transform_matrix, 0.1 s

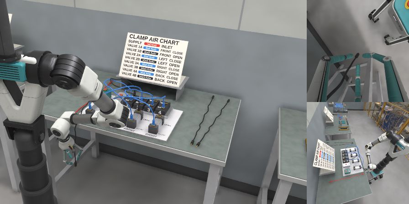R 367 -14 618, 30 -4 -95, -36 92 -15, 36, tips 0 -24 199, 21 12 199, -21 13 200. Base. Camera -934 -678 1803, 86 14 -48, 18 -98 5
matrix: -0.884 -0.359 0.300 0.367 -0.388 0.921 -0.040 -0.014 -0.262 -0.152 -0.953 0.618; gripper: 0.036; thumb: 0.000 -0.024 0.199; index: 0.021 0.012 0.199; middle: -0.021 0.013 0.200
base: 0.000 0.000 0.000

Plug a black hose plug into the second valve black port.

matrix: -0.883 -0.360 0.301 0.369 -0.388 0.921 -0.037 -0.014 -0.264 -0.149 -0.953 0.617; thumb: 0.000 -0.024 0.200; index: 0.021 0.012 0.200
